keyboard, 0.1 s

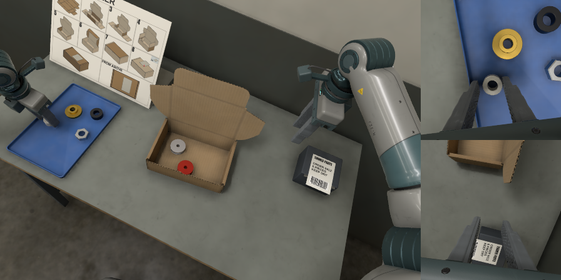R 312 570 371, -5 100 1, 27 0 96, 39. L -410 784 484, 6 99 12, 90 0 -44, 43. Camera 806, 12 86 49, 99 -14 0

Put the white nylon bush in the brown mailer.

L> x17
